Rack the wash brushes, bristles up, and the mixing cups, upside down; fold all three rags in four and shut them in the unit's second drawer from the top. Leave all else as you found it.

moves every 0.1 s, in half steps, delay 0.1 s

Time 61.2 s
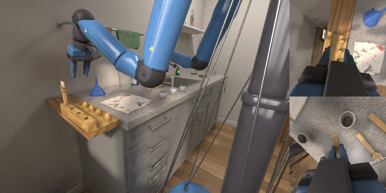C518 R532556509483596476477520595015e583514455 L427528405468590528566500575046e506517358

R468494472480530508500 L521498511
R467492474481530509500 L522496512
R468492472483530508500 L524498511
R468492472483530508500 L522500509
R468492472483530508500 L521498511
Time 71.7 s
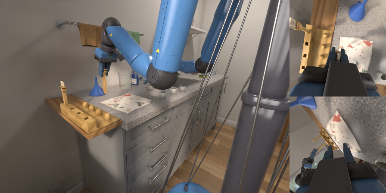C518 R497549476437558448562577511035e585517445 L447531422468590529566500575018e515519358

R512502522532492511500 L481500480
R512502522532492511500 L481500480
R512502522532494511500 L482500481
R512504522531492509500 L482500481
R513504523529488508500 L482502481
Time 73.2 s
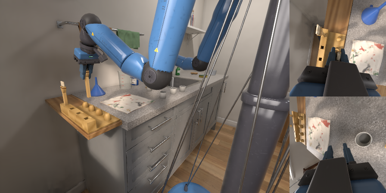C518 R511553498454580462518550585035e582515454 L430531406468590529566500575018e510518356

R519504532519470493500 L484502483
R518504530519470493500 L484502483
R519506529517470495500 L484502483
R520506530517470495500 L485502484
R519504532519470493500 L485502484
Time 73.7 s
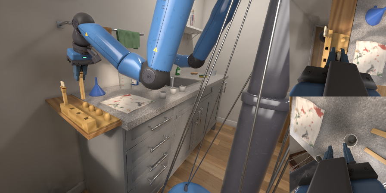C518 R515554506467588465496536593035e578512459 L426532402468590529566500575018e509518356

R517504533517470492500 L485502484
R519504532516470493500 L485504487
R519506532517470495500 L486504488
R517506533519470493500 L489504488
R517504533519470493500 L492506488
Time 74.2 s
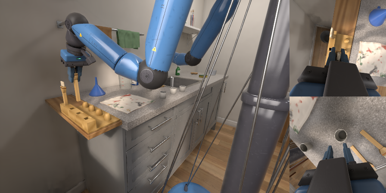C518 R521556516483595473468520593035e574508465 L422533398468590529566500575018e507518355

R517502533519470493500 L492506488
R517502533517470495500 L492506488
R517504533517470495500 L490506490
R517506533519470493500 L492506491
R517506533519470493500 L493506493
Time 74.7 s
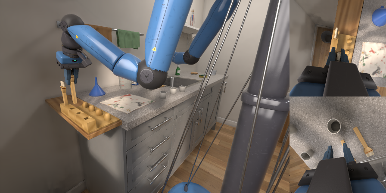C518 R525557525494599486443508582035e573507467 L420535395468590529566500575018e506518355

R516506532517472495500 L493508493
R516510532516474496500 L493508493
R513512529513478496500 L493508493
R509510519510484496500 L496506496
R504506510506492497500 L497504497
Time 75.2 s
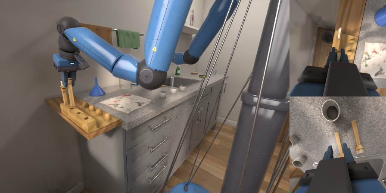C518 R529560533500600499426501567035e573507467 L418537393468590529566500575018e506518354

hold
hold
hold
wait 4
L499502499
L497504497
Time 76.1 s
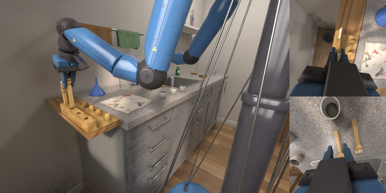C518 R529560533500600500425500566035e573507467 L417538393468590529566500575018e506518354

L499506496
L500508497
L500510500
L500510500
L500510500
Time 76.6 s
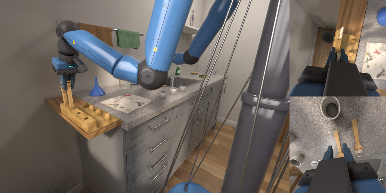C518 R529560533500600500425500566035e573507467 L417540393468590529566500575018e507518354

L501508499
L500508500
L500510500
L501510501
L501510501
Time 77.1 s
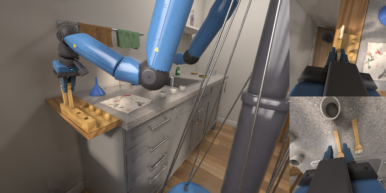C518 R529560533500600500425500566035e573507467 L417543393468590529566500575018e508518353

L500510500
L500510497
L500510497
L500510500
L500508500
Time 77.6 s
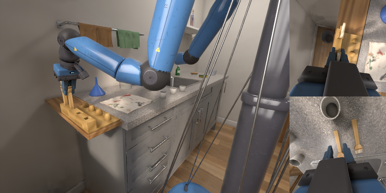C518 R529560533500600500425500566035e573507467 L417546393468590529566500575018e509518353

L501508499
L501510499
L500510500
L500510500
L500510500
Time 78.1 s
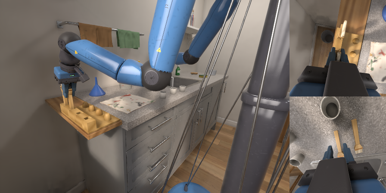C518 R529560533500600500425500566035e573507467 L417549393468590529566500575018e509519353

L501508499
L500500500
hold
L500500500
hold
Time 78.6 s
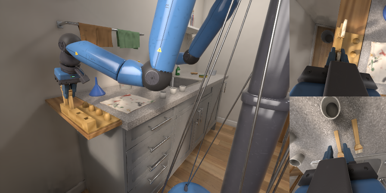C518 R529560533500600500425500566035e573507467 L417549393468590529566500575018e510519353

hold
hold
L500500500500500500528
hold
hold
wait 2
